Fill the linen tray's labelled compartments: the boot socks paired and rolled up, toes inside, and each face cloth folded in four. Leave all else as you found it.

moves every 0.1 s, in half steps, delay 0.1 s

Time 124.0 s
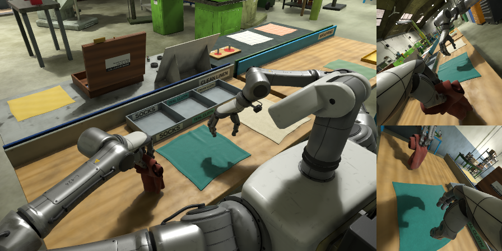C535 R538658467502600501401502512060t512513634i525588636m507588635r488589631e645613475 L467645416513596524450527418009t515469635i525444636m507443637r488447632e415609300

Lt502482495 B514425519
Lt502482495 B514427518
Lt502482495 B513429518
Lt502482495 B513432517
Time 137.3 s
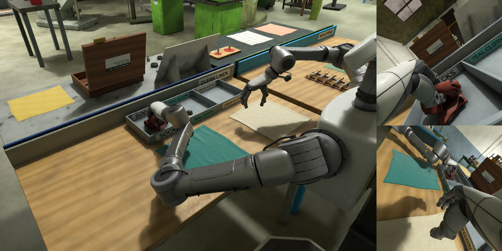C535 R577658520501600501400501498060t512513634i525588636m507588635r488589631e683613546 L460674518465584540553554434009t515469635i525444636m507443637r488447632e485655393

Lt502482495
Lt502482495
Lt502482495
Lt502482495
Lt502482495
Lt502484496i498509497m499506497r500501500
L500496500t501493498i500498500m499495499r500491501
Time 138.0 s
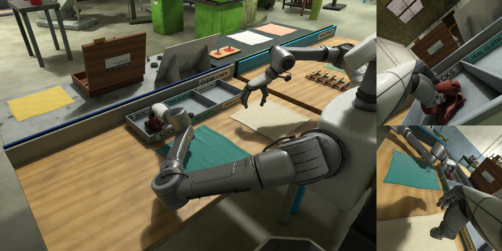C535 R577658520501600501400501498060t512513634i525588636m507588635r488589631e683613546 L461675517464583541552555435009t515469635i526444636m507443637r488447632e486657392

L499496501t499505499i500483500m500482499r500478500
L497494503t498511499i500477500m500479499r501475499
L499492501t498512499i499478498m500482498
L497490500i499487497m500491499r500491499
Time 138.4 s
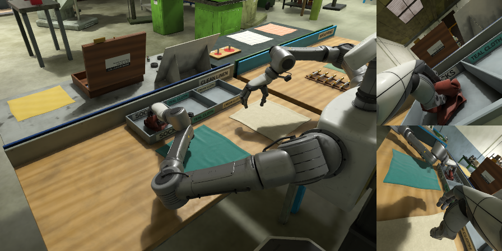C535 R577658520501600501400501498060t512513634i525588636m507588635r488589631e683613546 L460674518464583541552555435028t515473634i526430637m507427636r488427632e486656392

L497492500t500503500i499496499
L499492501
L500492503t500499500
L499492501t500499500
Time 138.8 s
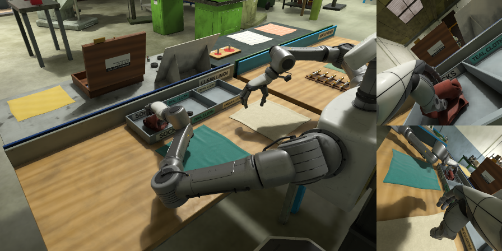C535 R577658520501600501400501498060t512513634i525588636m507588635r488589631e683613546 L460673518464583541552555435047t513481634i525418635m507418635r488418631e485656393

L500492500
hold
hold
hold
